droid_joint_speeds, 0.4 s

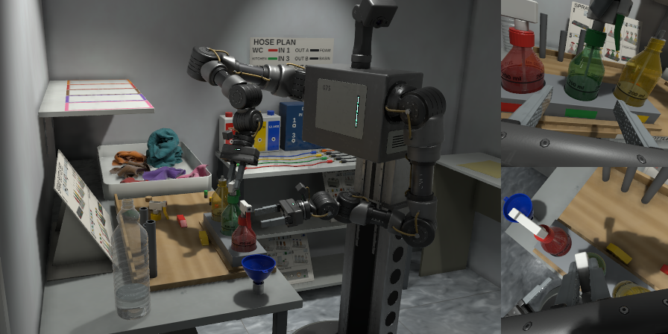R joints 105 20 -111 127 -59 -27 -19, 491 -75 213, 43 27 -86, 53 -85 0, 14. L joints -8 7 -60 114 38 -17 -12, 408 -37 99, 90 -41 -14, -42 -91 0, 88. Torso joints 803. Base. Camera 1287 1106 695, -56 -77 -29, -81 58 2

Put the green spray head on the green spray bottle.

[0.06, -0.21, -0.05, 0.01, -0.23, -0.04, 0.71, 1.00, 0.00, 0.00, 0.00, 0.00, 0.00, 0.00, -0.01, 0.20, 0.000, 0.000, 0.000, 0.000]
